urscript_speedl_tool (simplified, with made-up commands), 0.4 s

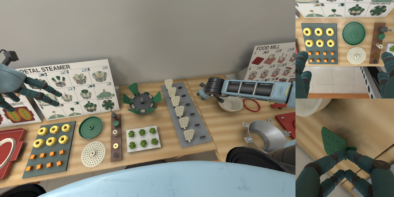R 349 576 414, 26 85 47, -68 50 -53, 0, tips 18 -5 132, 19 9 132, -19 7 131, -19 -6 131. L -366 315 193, 0 100 0, 99 0 15, 112, tips 19 66 131, 19 -66 131, -19 -66 131, -19 66 131. Base. Head -9 57. Camera 637, 0 84 54, 100 0 0

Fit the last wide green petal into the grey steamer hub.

right: speedl(in_tool([0.016, 0.041, -0.042, -0.09, -0.31, -0.49]), a=5)
right: rq_move(255)
right: set_thumb([0.000, 0.000, 0.000])
right: set_index([0.000, 0.000, 0.000])
right: set_middle([0.000, 0.000, 0.000])
right: set_ring([0.000, 0.000, 0.000])
left: speedl(in_tool([0.000, 0.000, 0.000, 0.00, 0.00, 0.00]), a=5)
left: rq_move(0)
left: set_thumb([0.000, 0.000, 0.000])
left: set_index([0.000, 0.000, 0.000])
left: set_middle([0.000, 0.000, 0.000])
left: set_ring([0.000, 0.000, 0.000])
set_base([0.000, 0.000, 0.000])
set_head([0.00, 0.00])
